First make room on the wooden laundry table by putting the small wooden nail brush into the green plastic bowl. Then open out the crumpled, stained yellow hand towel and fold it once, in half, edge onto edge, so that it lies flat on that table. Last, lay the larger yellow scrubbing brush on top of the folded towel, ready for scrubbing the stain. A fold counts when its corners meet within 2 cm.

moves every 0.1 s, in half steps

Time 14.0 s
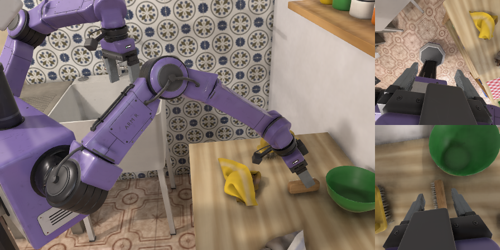C530 R579661432550586506512500401068e485565412 L452586458500600499573499432094e377549493

R498552500
R498546500
R500532500
hold
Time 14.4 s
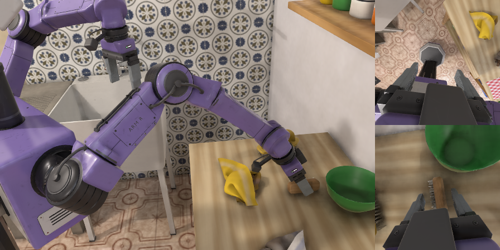C530 R579668432550586506512500401068e487569413 L452586458500600499573499432094e377549493

hold
hold
hold
R498500500500500500460
R498500500500500500460
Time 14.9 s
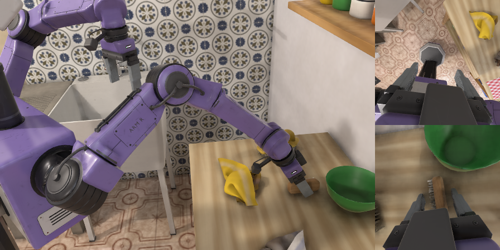C530 R579669432550586506512500401054e488570414 L452586458500600499573499432094e377549493

R498500500500500500460
R498504500500500500490
R500496502500500500490
R500484502500500500490
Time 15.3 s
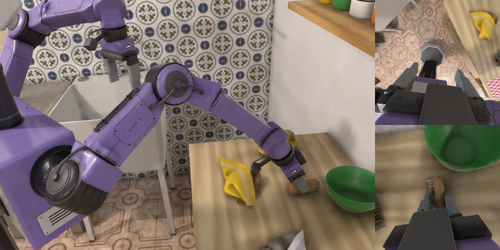C530 R579669432550586506512500401035e487570414 L451586458500600499573499432094e377549493

R500460500500500500490
R502428498
R507408494
R514400491
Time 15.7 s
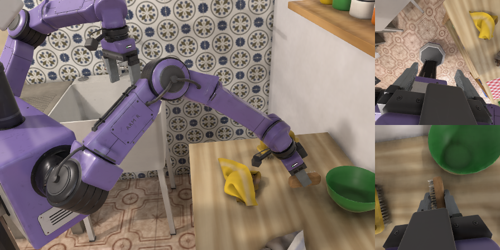C530 R579661432550586507512500401035e485565412 L452586458500600499573499432094e377549493

R522410487
R527430484
R523454485
R516474491
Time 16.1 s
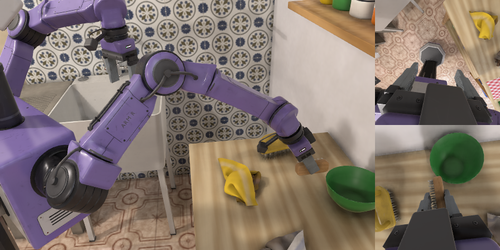C530 R583648430550586507512500401035e484561409 L452586458500600499573499432094e377549493

hold
hold
hold
hold
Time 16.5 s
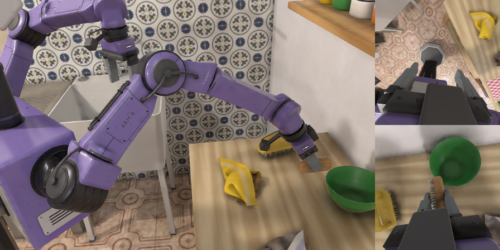C530 R584647430550586506512500401035e484561408 L452586458500600499573499432094e377549493

R515500493
R531500483
R562500465
R588502451
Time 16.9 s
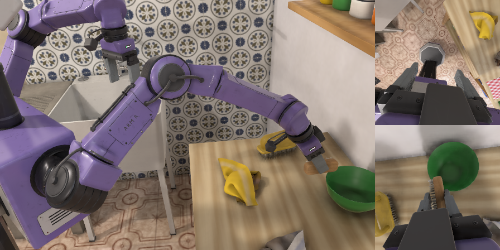C530 R589647427550586506512500401035e487563407 L452586458500600499573499432094e377549493

R604518440
R606534440
R592560451
R575578466
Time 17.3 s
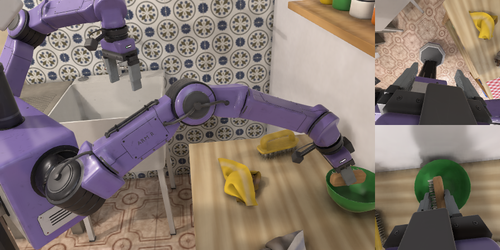C530 R605653419549587506512500401035e499574400 L452586458500600499573499432094e377549493

R551582481
R533576491
R516556497
R506538499
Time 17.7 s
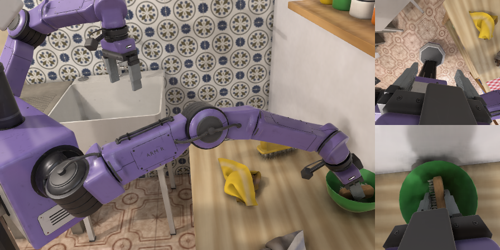C530 R610664417550586506512500401035e505588398 L452586458500600499573499432094e377549493

R500520500
hold
R498504500
hold
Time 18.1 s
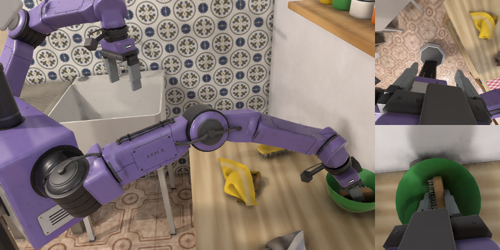C530 R610666417550586507512500401035e505590398 L452586458500600499573499432094e377549493

hold
hold
R500500500500500500518
hold
hold
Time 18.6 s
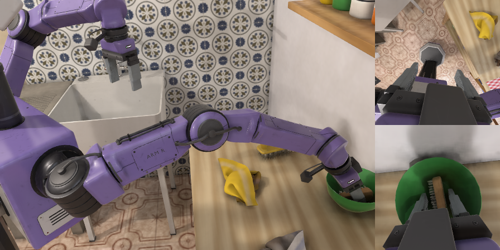C530 R610666417550586506512500401053e505590398 L452586458500600499573499432094e377549493

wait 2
R500498500
R498492500
R496476501
R492456500
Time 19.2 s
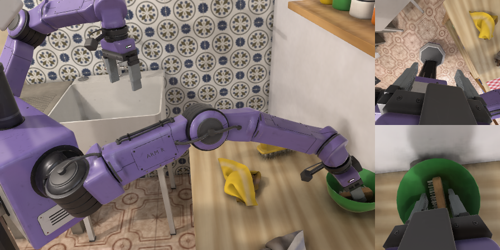C530 R610665417550586507512500401053e505589398 L452586458500600499573499432094e377549493

R483430497500504502500
R475412497500506502486
R464416495501516506500
R458434494502524508500
